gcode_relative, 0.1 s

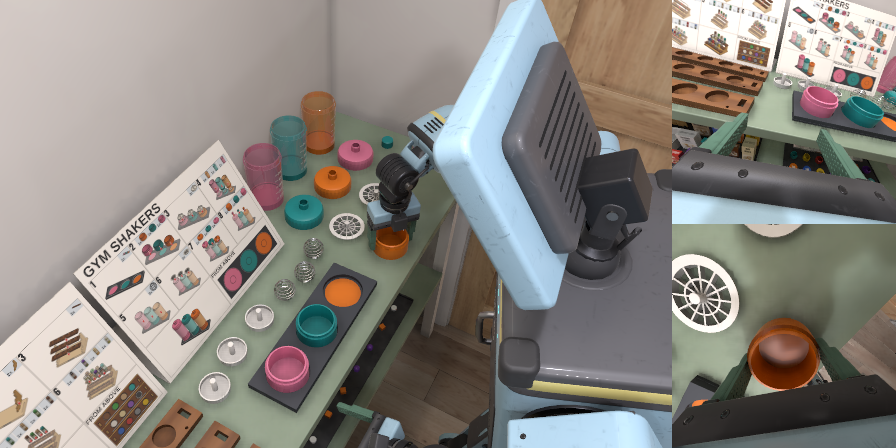R 287 -416 27, 0 0 -100, -87 -50 0, 83. L 329 89 60, 90 -29 -31, -31 -95 0, 96. Base. Camera 228 531 1106, 13 -66 -74, -98 -20 0

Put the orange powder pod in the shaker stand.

T1 G91 G1 X0.4 Y0.6 Z5.0 A0.0 B0.0 C0.0 S72.4
